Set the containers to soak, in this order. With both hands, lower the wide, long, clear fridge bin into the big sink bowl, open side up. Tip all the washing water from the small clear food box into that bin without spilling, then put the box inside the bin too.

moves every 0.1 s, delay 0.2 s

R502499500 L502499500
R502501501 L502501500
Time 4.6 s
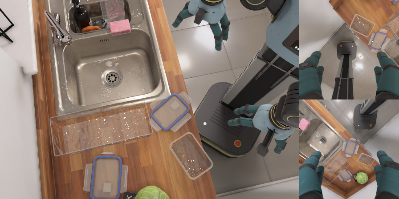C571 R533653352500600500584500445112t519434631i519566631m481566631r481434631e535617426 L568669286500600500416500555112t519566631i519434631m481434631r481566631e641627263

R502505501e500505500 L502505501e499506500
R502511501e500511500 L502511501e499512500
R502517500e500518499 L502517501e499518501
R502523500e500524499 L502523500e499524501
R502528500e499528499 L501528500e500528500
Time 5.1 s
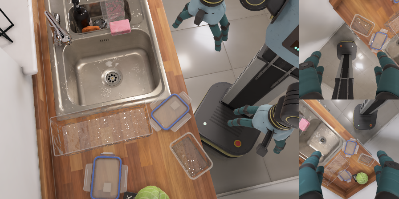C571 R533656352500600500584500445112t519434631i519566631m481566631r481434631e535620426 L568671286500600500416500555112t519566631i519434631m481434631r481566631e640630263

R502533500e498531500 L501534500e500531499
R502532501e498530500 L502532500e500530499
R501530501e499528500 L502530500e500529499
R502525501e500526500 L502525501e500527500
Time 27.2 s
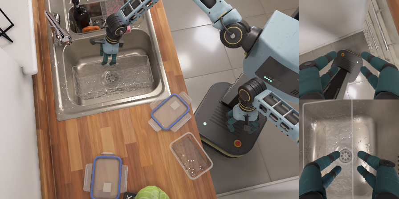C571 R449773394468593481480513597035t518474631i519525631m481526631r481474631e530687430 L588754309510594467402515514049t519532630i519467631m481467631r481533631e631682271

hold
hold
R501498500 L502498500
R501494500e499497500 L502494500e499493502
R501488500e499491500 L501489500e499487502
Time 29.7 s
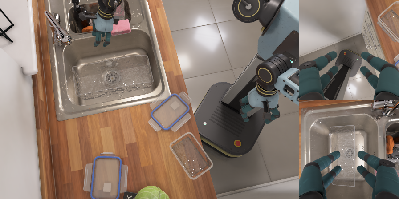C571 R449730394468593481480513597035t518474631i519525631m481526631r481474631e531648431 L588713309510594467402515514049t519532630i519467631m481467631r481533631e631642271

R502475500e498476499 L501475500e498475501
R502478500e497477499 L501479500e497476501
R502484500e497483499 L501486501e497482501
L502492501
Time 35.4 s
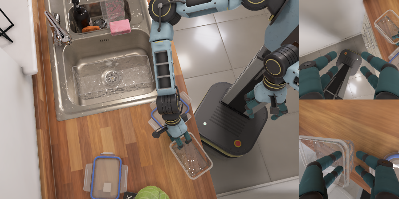C571 R528756295525588461452547574024t518480632i519520631m481519631r481480631e513679388 L588702309510594467402515514049t519532630i519467631m481467631r481533631e631629271

Rt500506500i500495500m500494500r500506500
Rt500506500i500495500m500494500r500506500
Rt500506500i500495500m500494500r500506500
Rt500506500i500495500m500494500r500506500
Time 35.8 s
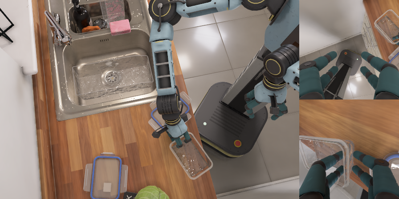C571 R527756295525588461452547574012t518487632i519515631m481512631r481486631e513679388 L588702309510594467402515514049t519532630i519467631m481467631r481533631e631629271

Rt500506500i500495500m500499500r500506500
Rt500505499i500495500r500506499
Rt500501499i500495500r500501499
Rt500507497i500492496m500488495r500509496
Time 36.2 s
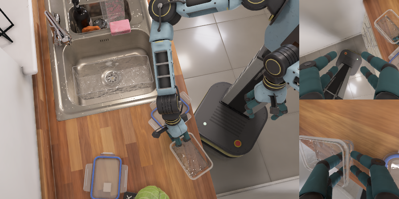C571 R527756295525588461452547574002t518492632i519510631m481510632r481492632e513679388 L588702309510594467402515514049t519532630i519467631m481467631r481533631e631629271

Rt500516491i500478487m500474486r500522487
Rt500524485i500467476m500465476r500534476
Rt500525484i500466475m500464474r500536474
Rm500466475r500535473
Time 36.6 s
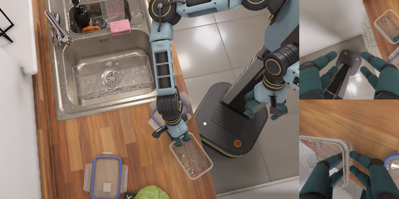C571 R527757295525589461452547574000t518494631i519508630m481507631r481493631e513679388 L588702309510594467402515514049t519532630i519467631m481467631r481533631e631629271

R502498501i500467476
R502497501
R502494501
R502490500
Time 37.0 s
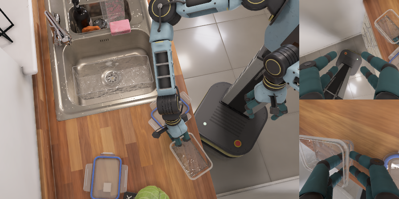C571 R528756295525589461452546575000t518494631i519507630m481507630r481493631e513679388 L588702309510594467402515514049t519532630i519467631m481467631r481533631e631629271

R501485500
R501480500
R501476501
R502474501
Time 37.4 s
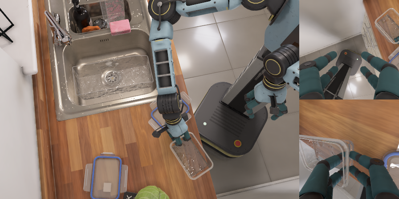C571 R527753295525589461452546575000t518494631i519507630m481507630r481493631e512678389 L588702309510594467402515514049t519532630i519467631m481467631r481533631e631629271

R502475501
R502479500
R501484500
R501489500
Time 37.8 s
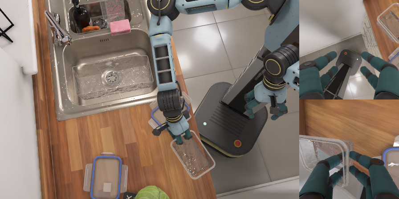C571 R528746296525589461452546575000t518494631i519507630m481507630r481493631e511675390 L588702309510594467402515514049t519532630i519467631m481467631r481533631e631629271

hold
hold
hold
R502498500499500499500
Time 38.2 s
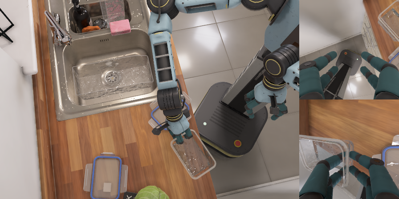C571 R527743295525589461452546575000t518494631i519507630m481507630r481493631e511674391 L588702309510594467402515514049t519532630i519467631m481467631r481533631e631629271

hold
hold
R500499504
R497498508
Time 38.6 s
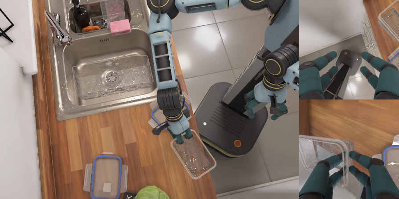C571 R527742295525588461452547574000t518494631i519507630m481507630r481493631e511674391 L588702309510594467402515514049t519532630i519467631m481467631r481533631e631629271

R493497514
R489497519499501500500
R485496526
R481496532499502500500
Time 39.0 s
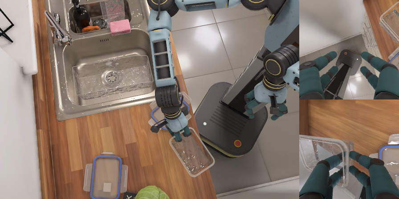C571 R525742299525588461452547574000t518494631i519507630m481507630r481493631e511672394 L588702309510594467402515514049t519532630i519467631m481467631r481533631e631629271

R477496538m500467477r500536473
R474495543500502500500
R472495545
R472495546500502500500
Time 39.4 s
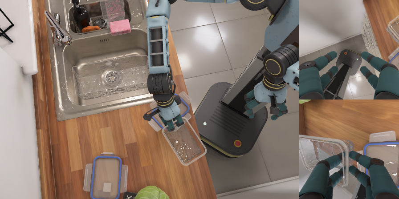C571 R519741309524588460454547575000t518494631i519507630m481507630r481493631e512668402 L588702309510594467402515514049t519532630i519467631m481467631r481533631e631629271

R471495547
R471495547500502500500
R471495547500502500500
R471495547500502500500
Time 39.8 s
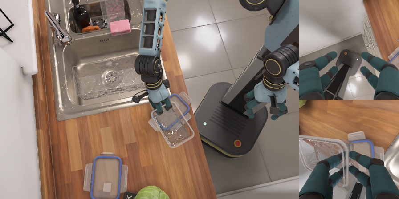C571 R508740326523588459455547576000t518494631i519507630m481507630r481494631e515657414 L588702309510594467402515514049t519532630i519467631m481467631r481533631e631629271

R471495547501502500500
R471496547502502500500
R471496546502502501500
R471497546502502501500
